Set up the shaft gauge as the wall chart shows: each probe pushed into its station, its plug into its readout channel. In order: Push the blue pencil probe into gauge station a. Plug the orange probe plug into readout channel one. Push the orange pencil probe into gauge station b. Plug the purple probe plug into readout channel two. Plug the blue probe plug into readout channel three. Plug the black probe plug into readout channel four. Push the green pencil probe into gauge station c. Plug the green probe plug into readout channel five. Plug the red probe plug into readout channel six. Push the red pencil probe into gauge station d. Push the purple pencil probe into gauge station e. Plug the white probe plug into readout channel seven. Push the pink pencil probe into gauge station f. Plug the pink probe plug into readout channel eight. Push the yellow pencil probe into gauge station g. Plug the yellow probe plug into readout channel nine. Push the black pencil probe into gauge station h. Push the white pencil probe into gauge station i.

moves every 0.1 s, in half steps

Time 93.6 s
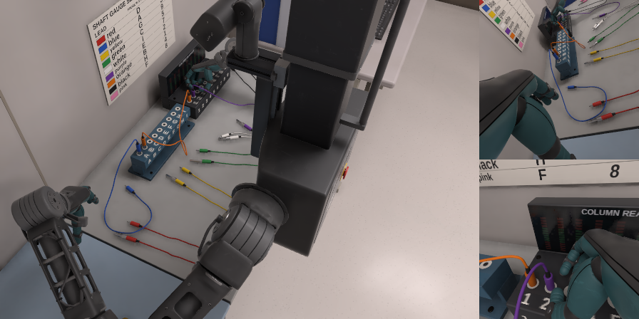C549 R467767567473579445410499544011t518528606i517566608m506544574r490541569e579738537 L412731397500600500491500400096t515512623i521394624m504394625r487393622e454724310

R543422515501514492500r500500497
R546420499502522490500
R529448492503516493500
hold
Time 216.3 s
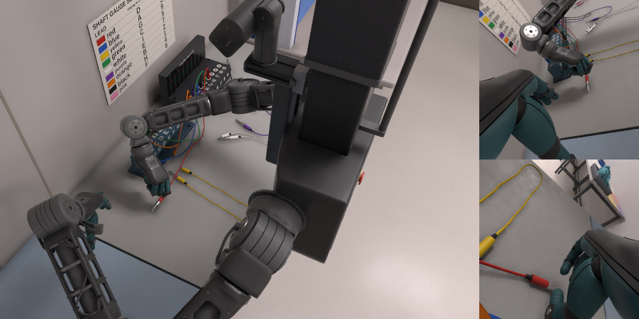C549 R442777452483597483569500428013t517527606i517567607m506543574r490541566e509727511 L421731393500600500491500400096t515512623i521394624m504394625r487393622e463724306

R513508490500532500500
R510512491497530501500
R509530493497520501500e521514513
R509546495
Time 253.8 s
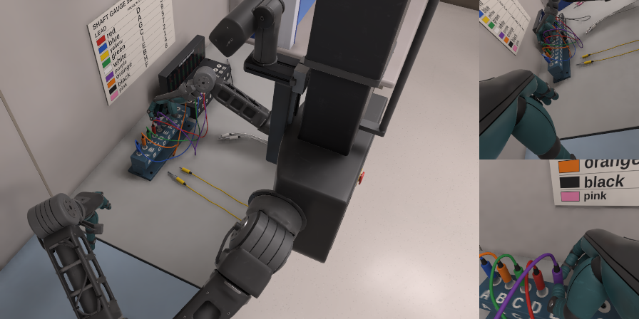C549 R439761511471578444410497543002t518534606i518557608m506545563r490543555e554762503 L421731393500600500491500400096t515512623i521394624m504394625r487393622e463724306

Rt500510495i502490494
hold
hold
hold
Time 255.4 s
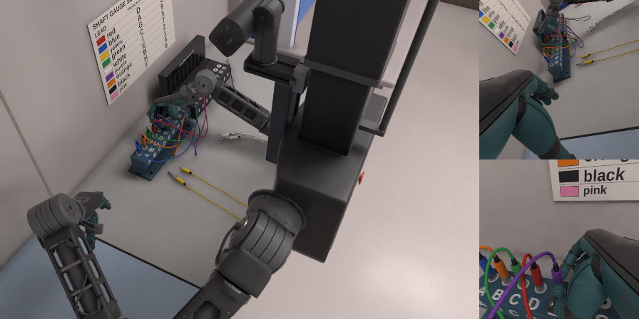C549 R439764511470578445410496543001t518534606i519557608m506545563r490543555e555763503 L420731393500600500491500400096t515512623i521394624m504394625r487393622e463724306

R503522497
R503518497
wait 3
R503516497t501513494i502487493
Rt500504498i500495498
Rt500499500i500501500
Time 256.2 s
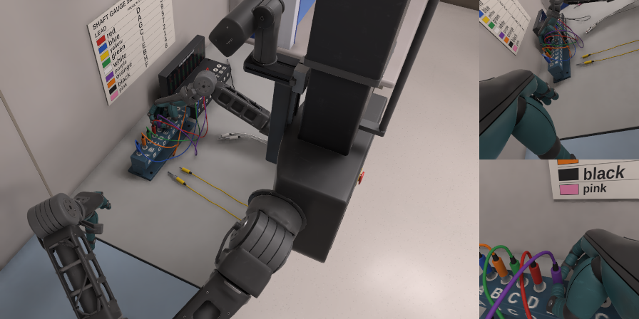C549 R439765511470578445410496543002t519534606i518557608m506545563r490543555e556763502 L420731393500600500491500400096t515512623i521394624m504394625r487393622e463724306

Rt499496501i500503500
Rt499494501i500505500
Rt499493502i499509500m500499505r500498504
Rt499497500i499508499m500498507r500497506
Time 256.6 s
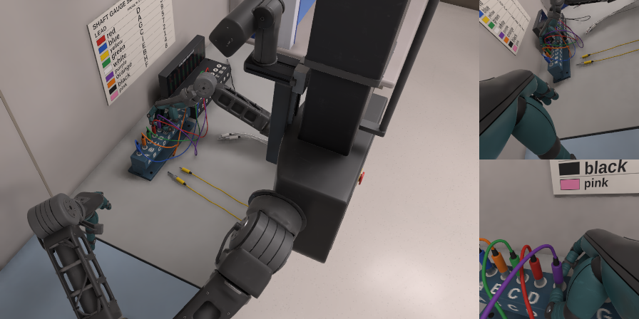C549 R439766511471578444410497543010t518528607i518563608m506544564r490543556e556763502 L421731393500600500491500400096t515512623i521394624m504394625r487393622e463724306

Ri499504499m500498507r500497507
R501498503t500501499i499500500m500500506r500499506
R507486514i500499500m500501504
R515472527i500499500m500501503r500501502
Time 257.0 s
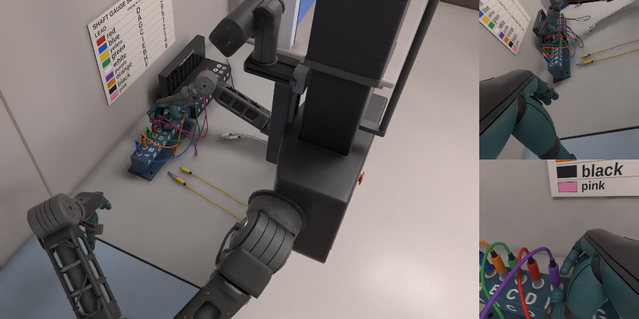C549 R440764512471578444410497543012t518528606i517567608m506543573r490540565e556763503 L421731393500600500491500400096t515512623i521394624m504394625r487393622e463724306

R523460535501498503500r500500501
R527452530505494504500
R528458517512486509500
R525466503517478516500
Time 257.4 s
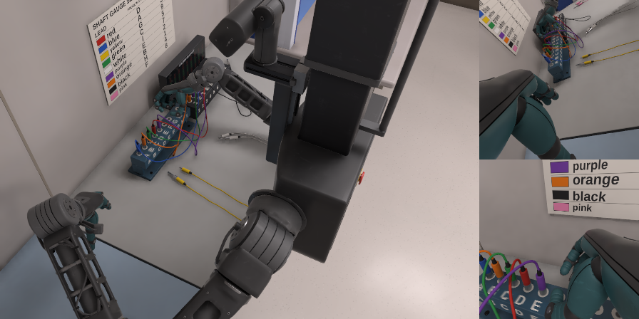C549 R446755518470580447407489536012t518528606i517566608m506544574r490540566e558761508 L421731393500600500491500400096t515512623i521394624m504394625r487393622e463724306

R521472496519474518500
R522472494519474518500
R524472494521476517500
R526476493521476517500
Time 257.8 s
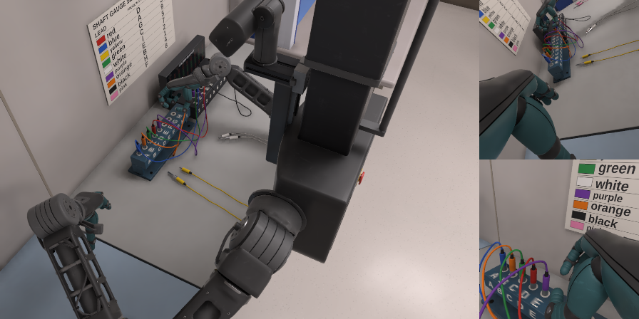C549 R450749517469583454405474517012t518528606i517566608m506544574r490540566e563760511 L421731393500600500491500400096t515512623i521394624m504394625r487393622e463724306

R527480496519476518500
R530482499519474518500
R534488501519474516500
R535494505519476516500e526500500
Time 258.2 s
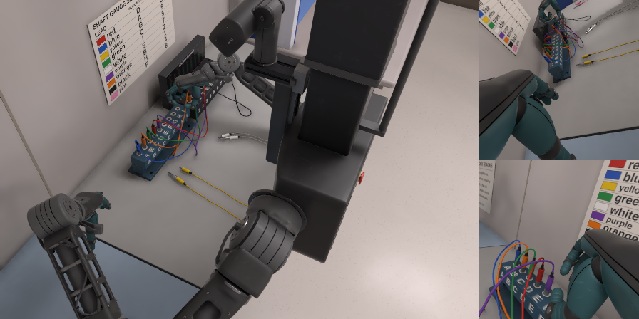C549 R458745517465585461409459492012t518528606i517566608m506544574r490540566e569759513 L421731393500600500491500400096t515512623i521394624m504394625r487393622e463724306

R536500508519476518500e525502497
R536504508520474519500e526500500
R535508510521474517500e524498499
R532508511519476516500
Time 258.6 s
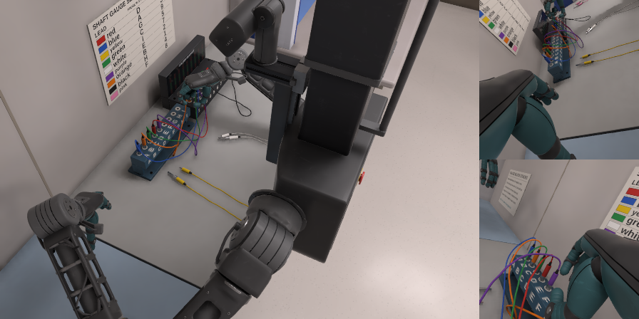C549 R465746519460586468419450468012t518528606i517566608m506544574r490540566e574759513 L421731393500600500491500400096t515512623i521394624m504394625r487393622e463724306

R532512513519476518500
R532514513520474519500
R532514513521474517500
R533512513519476516500
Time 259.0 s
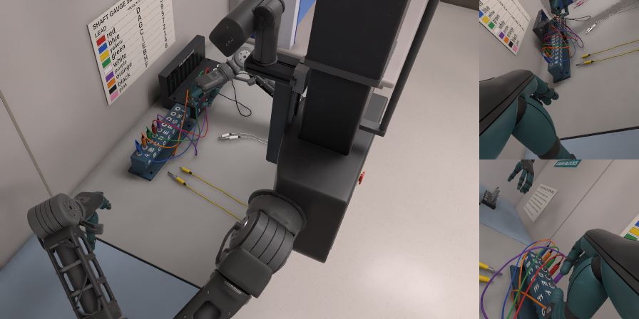C549 R472749522453584473435447446012t518528606i517566608m506544574r490540566e579758512 L421731393500600500491500400096t515512623i521394624m504394625r487393622e463724306

R533514513519476516500
R532514513521474517500
R532516513521474517500
R530516512519476516500
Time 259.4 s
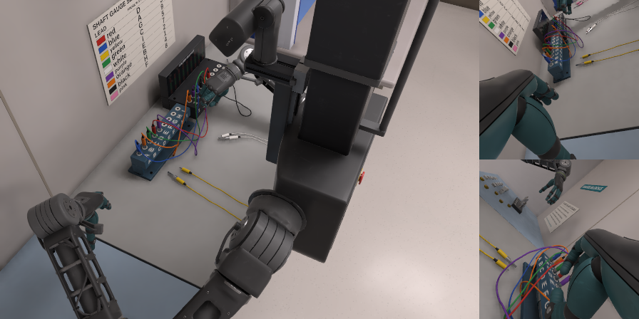C549 R479752525447582477454449427012t518528606i517566608m506544574r490540566e582758513 L421731393500600500491500400096t515512623i521394624m504394625r487393622e463724306

R530518510519476516500
R529522509520474519500
R527526507520474519500
R524528505519476516500
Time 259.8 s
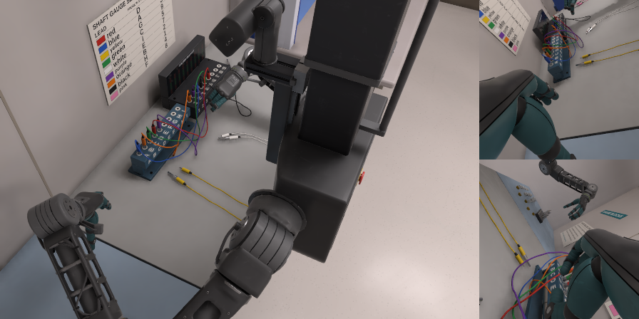C549 R485757527440577479475457413012t518528606i517566608m506544574r490540566e585757512 L421731393500600500491500400096t515512623i521394624m504394625r487393622e463724306

R523530503519476516500
R520532499521476517500
R516534498521476517500
R512534496519474516500
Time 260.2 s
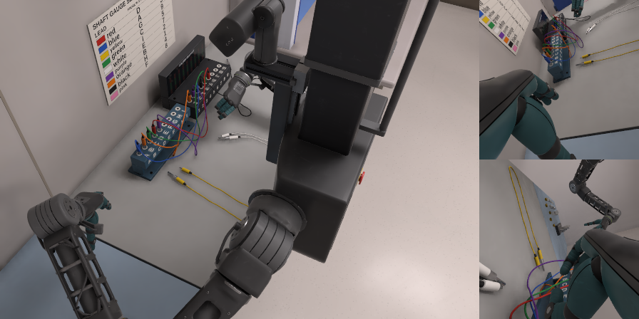C549 R489764527434572479497470405012t518528606i517566608m506544574r490540566e587757511 L421731393500600500491500400096t515512623i521394624m504394625r487393622e463724306

R510534496519474516500
R507536494521476517500
R507536492520476519500
R507534494519476518500
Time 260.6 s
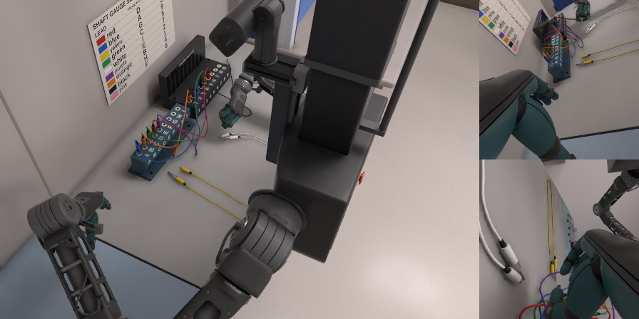C549 R490770525429567477516484403012t518528606i517566608m506544574r490540566e588757511 L421731393500600500491500400096t515512623i521394624m504394625r487393622e463724306

R507532494517478516500
R504528495516482513500
R503522497513486510500
R503514497509490506500e507494509
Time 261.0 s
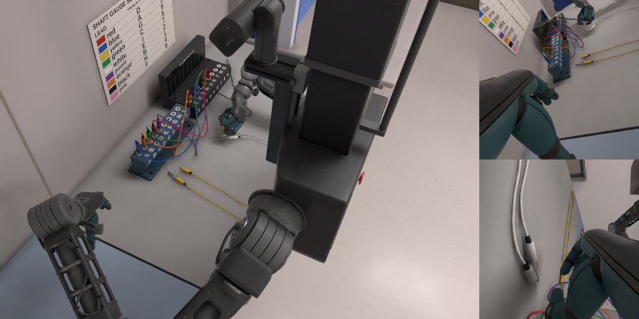C549 R491777524426562474532499405012t518528606i517566608m506544574r490540566e589757511 L421731393500600500491500400096t515512623i521394624m504394625r487393622e463724306

R503506499505494504500e507494509
hold
hold
hold
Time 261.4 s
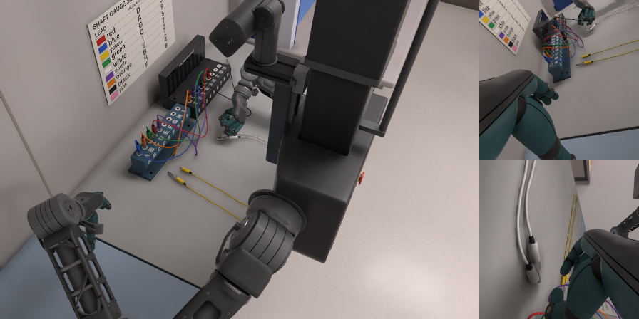C549 R491777524425561474533501406012t518528606i517566608m506544574r490540566e590756512 L421731393500600500491500400096t515512623i521394624m504394625r487393622e463724306

R504502500501502492500
R510504497503504486500i500499500
R514506497506506481500t500503499i501497499m500500499r500500499
R519508497508508475500t500501500i500499500m499500500r500500501
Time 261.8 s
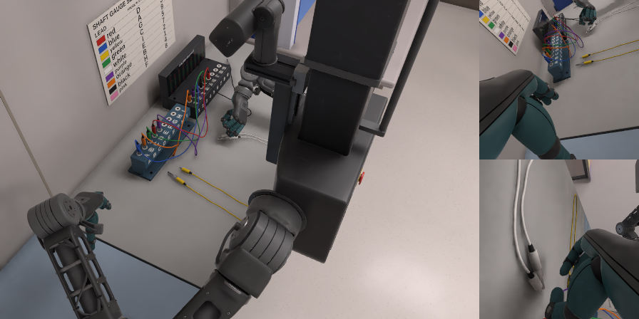C549 R494779524432570478530500405010t518529606i518565607m506544574r490540565e591755513 L421731393500600500491500400096t515512623i521394624m504394625r487393622e463724306

R523506496509510471500t500502499i500498499r500501500
R525508497508510469500t500500501i500500501m500500501r500500501
R525510497509510467500t500501500i500498500m501500500r500500499e517472528
R523510496508510469500t500499500i500500501r500500501e519462538
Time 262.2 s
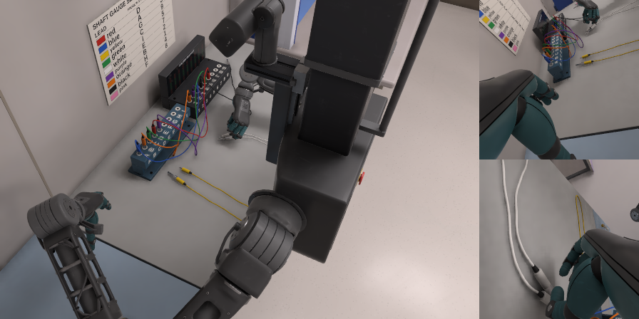C549 R499781523447584487523500403009t518530606i518564608m506543574r490540566e594751517 L421731393500600500491500400096t515512623i521394624m504394625r487393622e463724306

R520514497506508474500t500502499i500497499r500500499e513472527
R519520497506504481500t500500501i500499500r500500501
R510526496502502490500t500500501i500501500
R503526499i500501500
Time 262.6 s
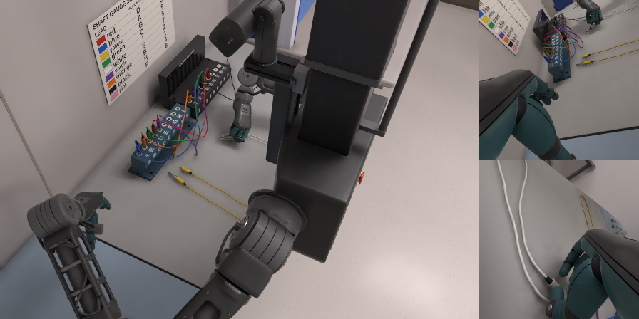C549 R503786523460591492519500402008t518530607i518563608m507543574r490540566e597747521 L421731393500600500491500400096t515512623i521394624m504394625r487393622e463724306

R502518501500500500500
hold
hold
Rt500505500i501495501
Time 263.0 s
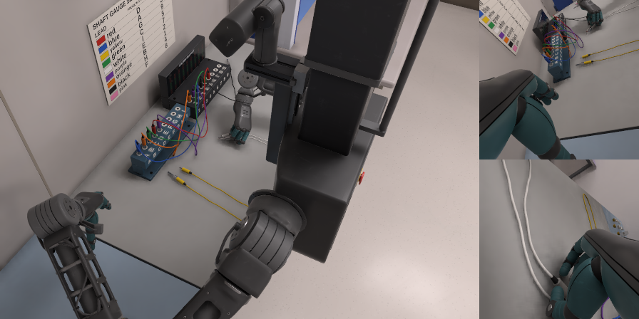C549 R503788523460591492519500402008t518530607i518563608m507543574r490540567e597748520 L421731393500600500491500400096t515512623i521394624m504394625r487393622e463724306

hold
Ri500495500
Ri500494500
Rt500498499i500498499
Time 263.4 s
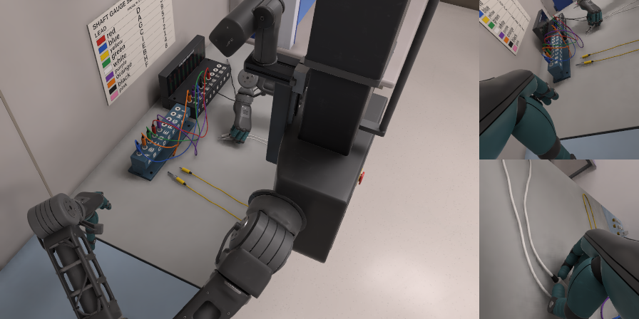C549 R503787523460591492519500402001t518534607i518557609m507543574r490540567e597748520 L421731393500600500491500400096t515512623i521394624m504394625r487393622e463724306

Rt500501497i501496497m499500499r500500498
Rt500505497i501494496m500500497r500500497
Rt501507497m500500497
Rt501507497i502492497m500500497r500500497
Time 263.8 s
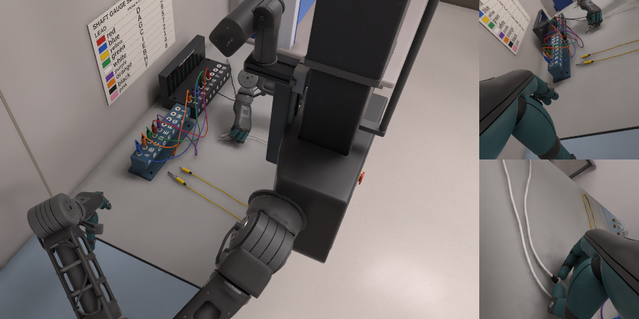C549 R503788523460591492519500402001t518534606i518557608m507543571r490540564e597748520 L421731393500600500491500400096t515512623i521394624m504394625r487393622e463724306

Rt501508496i502492496m500500497r500500497
Rm500500497r500500497
Rm500500497r500500497
R499500497
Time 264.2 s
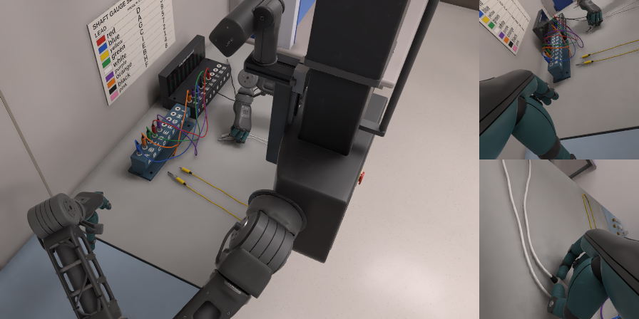C549 R503787523460591492519500402001t518534606i520557608m507544567r490540560e597748520 L421731393500600500491500400096t515512623i521394624m504394625r487393622e463724306

R503498488m500500497r500501497
R503496477500502500500
R502496468500512500500
R499498465500522500500m500501498r500501499
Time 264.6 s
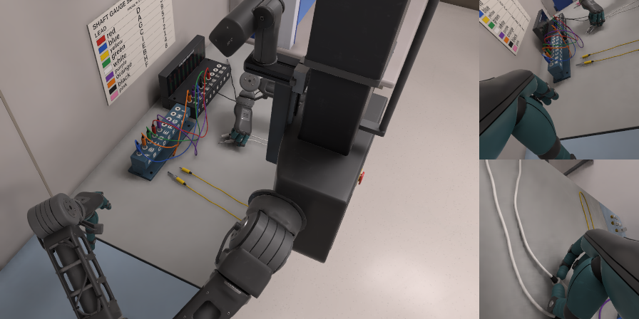C549 R504787519460591494516500401001t518534606i520557608m507544565r490541557e599748518 L421731393500600500491500400096t515512623i521394624m504394625r487393622e463724306

R498498462500530500500
R497498464500532500500
R497502471499524502500m500501499r500501499
R496504479499516502500t500506497i500494497
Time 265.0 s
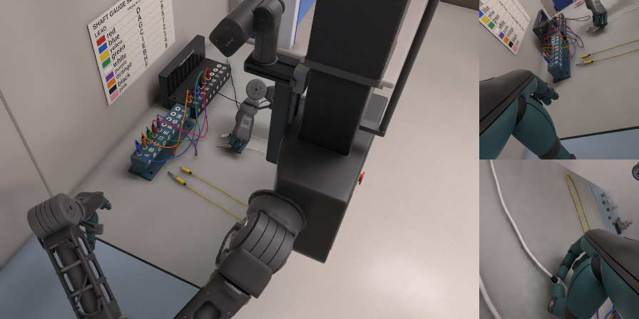C549 R503787511459591502495500400002t518534606i520557608m507545563r490542556e605751511 L421731393500600500491500400096t515512623i521394624m504394625r487393622e463724306

R498502488500508500500t500502499i500498499m500499500
Rt500499500i500501500m500499501r500499501
R500500500t500496500i500503500
Rt500494501i500505500
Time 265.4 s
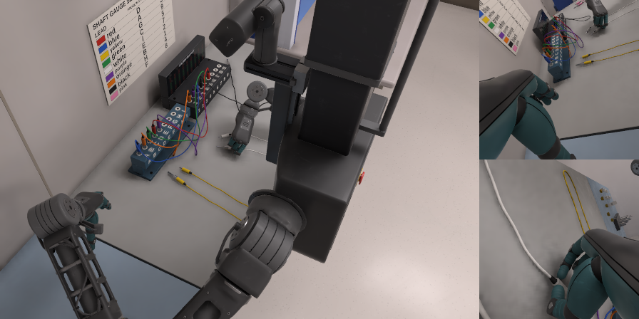C549 R503787510459591504491500400004t518532606i519558608m507544563r490542557e605751509 L421731393500600500491500400096t515512623i521394624m504394625r487393622e463724306

Rt500494500i499509500m500499505r500499504
Rt500498500i499506500m500500506r500499505
Ri499503499m500500506r500499506
R500498500i499501499m500500506r500499505
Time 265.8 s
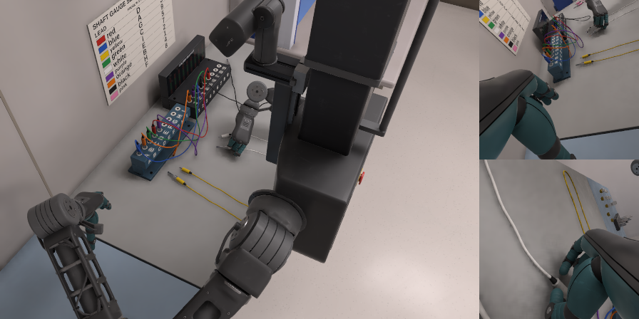C549 R503787510459591504491500400012t518528607i518566608m507544569r490541562e605751509 L421731393500600500491500400096t515512623i521394624m504394625r487393622e463724306

R499480502
R498462506499500502500r500500502
R493464512499492508500m500500501
R488476519498484516500
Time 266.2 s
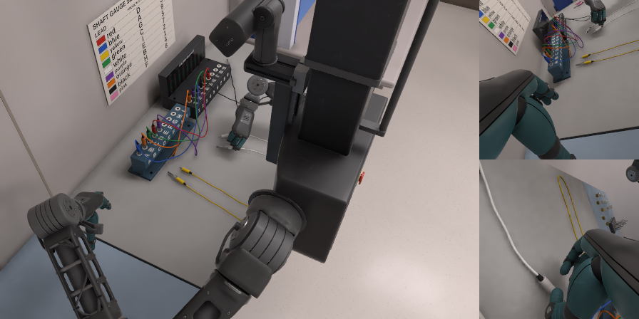C549 R502781511457590502494500400012t518528607i518566608m507543574r490540565e605750511 L421731393500600500491500400096t515512623i521394624m504394625r487393622e463724306

R484486524496478522500
R485490526495474524500
R484492528497474525500
R484492528496474526500
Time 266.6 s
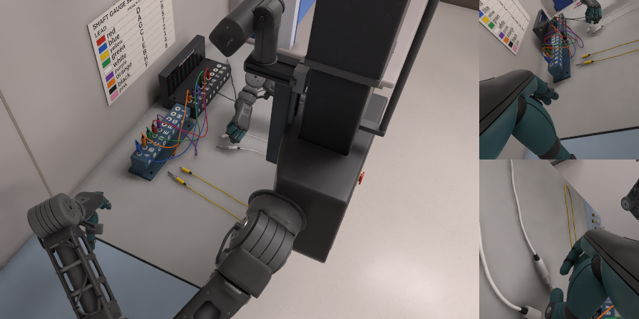C549 R498778517441580489515497401012t518528607i518566608m507543574r490540566e601751513 L421731393500600500491500400096t515512623i521394624m504394625r487393622e463724306

R483492526496472526500
R483492526496474526500
R484494524496476522500
R487496521496480520500
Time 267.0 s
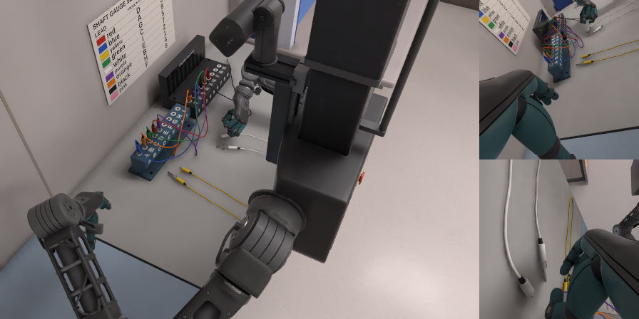C549 R494776521431568476532498405012t518528607i518566608m507543574r490540566e595751517 L421731393500600500491500400096t515512623i521394624m504394625r487393622e463724306

R489496517498484516500
R494498510498488510500
R495498507500494506500
hold
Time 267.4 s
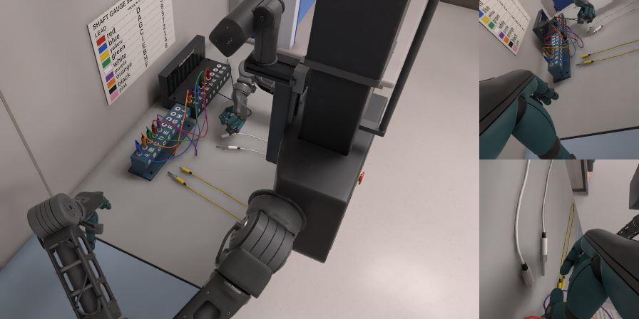C549 R492775524427561468541501409012t518528607i518566608m507543574r490540566e591752518 L421731393500600500491500400096t515512623i521394624m504394625r487393622e463724306

hold
hold
R502520501501502498500
R503540499501506498500
R501548498
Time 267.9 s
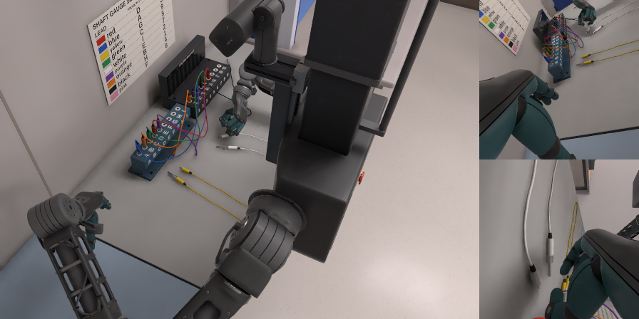C549 R493779524427562470539501408012t518528607i518566608m507543574r490540566e591752517 L421731393500600500491500400096t515512623i521394624m504394625r487393622e463724306

R501544498
R500536500500502500500
R500526500
R500514500
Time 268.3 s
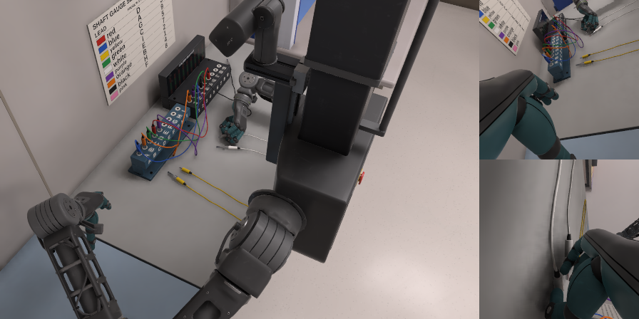C549 R493787524427562471537500407012t517528607i518566608m507543574r490540566e591754515 L421731393500600500491500400096t515512623i521394624m504394625r487393622e463724306

R500504500500500500500
R500504500
Rt501504500i501495500
Ri500495500
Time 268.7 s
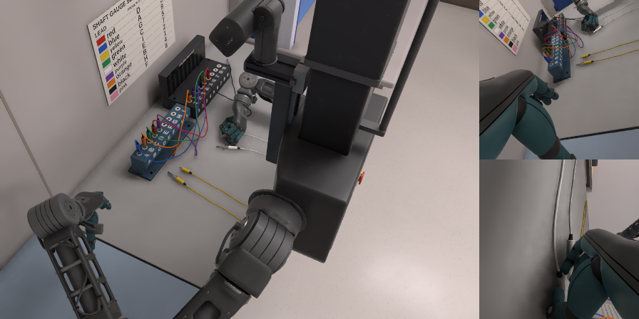C549 R493787524427561471537500407009t517530606i518565607m507543574r490540566e591754515 L421731393500600500491500400096t515512623i521394624m504394625r487393622e463724306

Rt501504500
Ri501495500
hold
Rt501498500i501495500
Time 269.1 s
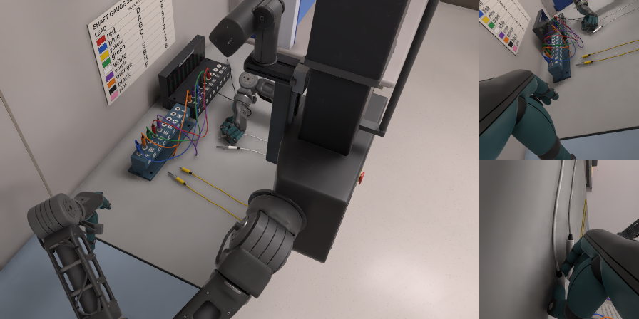C549 R493787524427561471537500407004t517533606i518561608m507543574r490540566e591754515 L421731393500600500491500400096t515512623i521394624m504394625r487393622e463724306

Rt500496500i500495500
hold
Ri500495500
hold
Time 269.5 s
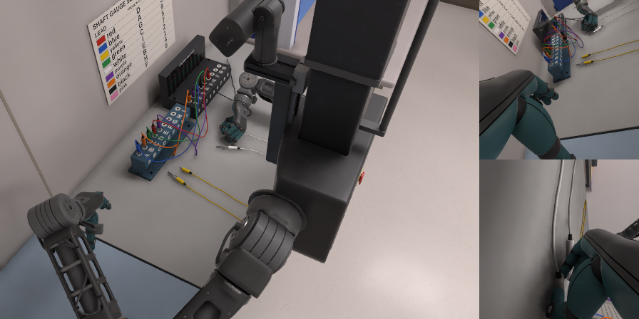C549 R493787524427561470537500407006t517529606i518558608m507543574r490540566e591754515 L421731393500600500491500400096t515512623i521394624m504394625r487393622e463724306

Ri501495500
Ri501495500
hold
Ri500499500
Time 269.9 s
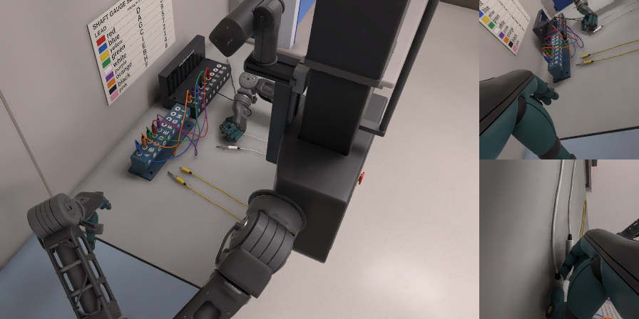C549 R493787524427561470537500407005t517529606i519555608m507543574r490540566e591754515 L421731393500600500491500400096t515512623i521394624m504394625r487393622e463724306

Rt501506498i501495497m500500499r500500499
R501504503t502511496i502491494m500500497r500500497
R502500501t502513494i503488492
Ri502487492m500500497r500500497
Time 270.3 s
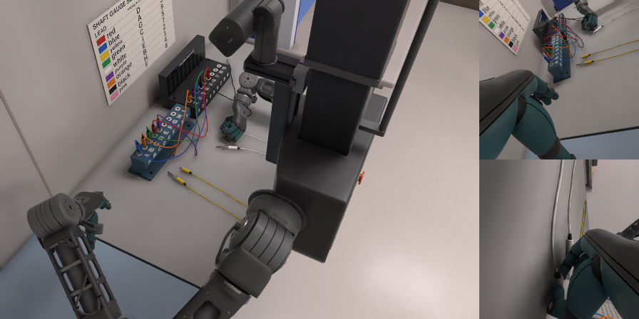C549 R493787524427562471537500407002t518532607i519556608m507543571r490540563e591754515 L420731393500600500491500400096t515512623i521394624m504394625r487393622e463724306

Rt501512493i502485491m500500497r500500497
Rm500500497
Rt501512493m500500497r500501497
R500502500
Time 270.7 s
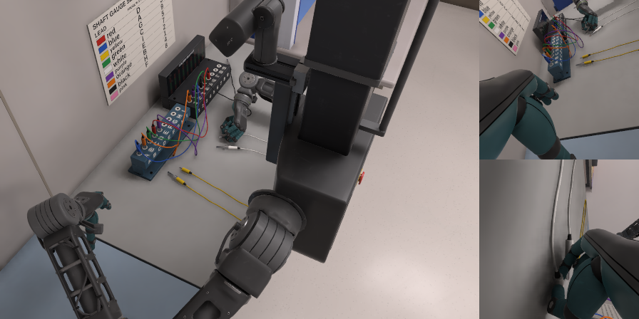C549 R493787524427561471537500407002t518533607i520556608m507544567r490541559e591754515 L421731393500600500491500400096t515512623i521394624m504394625r487393622e463724306

Rm500500497r500501497
hold
R498490499
R496476499m500501498r500501499
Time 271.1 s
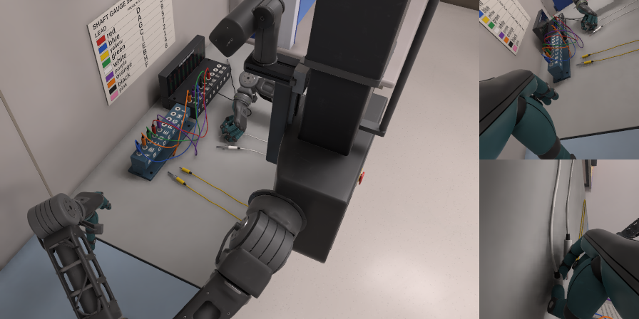C549 R493786524427562471537500407001t518533607i520556609m507544565r490542557e591754515 L421731393500600500491500400096t515512623i521394624m504394625r487393622e463724306

R493456501t501509494i502487492
R493444506498502499500t500504497i501491495m500501498r500501499
R495444513492510493500r500501499
R498454516484520485500
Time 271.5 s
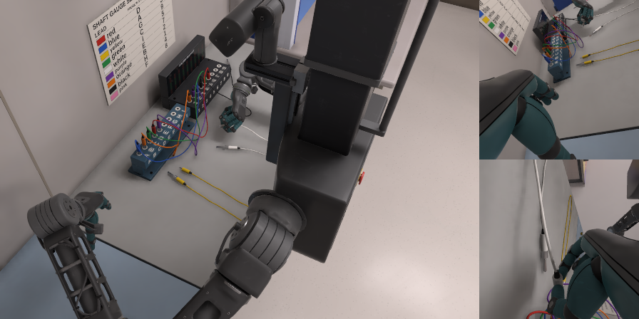C549 R491774526428563472532495405002t518533607i520556609m507545562r490543556e591752517 L421731393500600500491500400096t515512623i521394624m504394625r487393622e463724306

R499458519481524482500
R500458522480524481500
R499458523480526481500
R499460523480526481500
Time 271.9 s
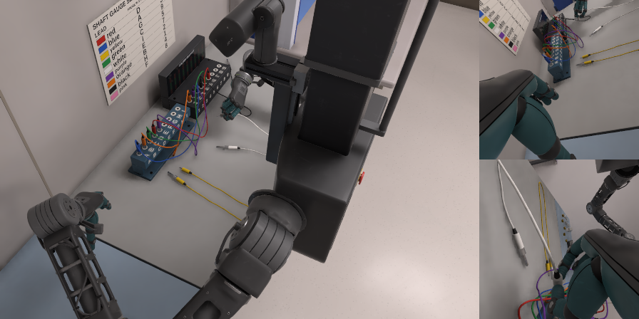C549 R491766530432569475514479403002t518533607i520556609m507545562r490543555e590751519 L421731393500600500491500400096t515512623i521394624m504394625r487393622e463724306

R499460523480526481500
R500462528480526481500
R501464530481524482500
R500466532481524482500
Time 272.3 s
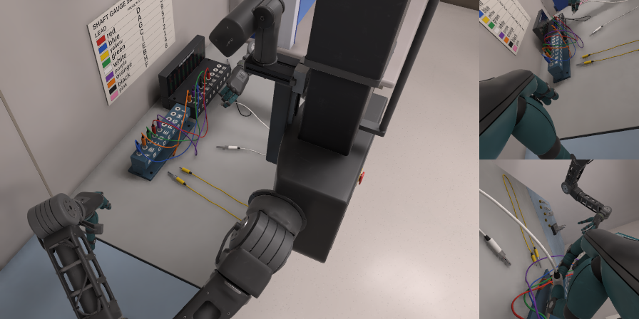C549 R492757537438575477489462408002t518533607i520556609m507545562r490543555e591749522 L421731393500600500491500400096t515512623i521394624m504394625r487393622e463724306

R499470534481526482500
R500474539480526481500
R501476541480526481500
R503480542481524482500
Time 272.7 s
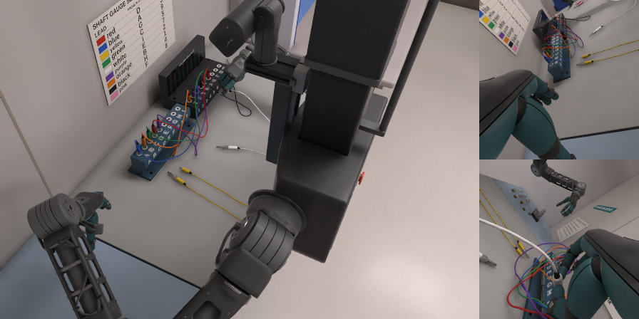C549 R492752545445580476466452419002t518533607i520556609m507545562r490543555e590746525 L421731393500600500491500400096t515512623i521394624m504394625r487393622e463724306

R502486544481524482500
R501488546481526482500
R503490546481526482500
R503492546480526481500
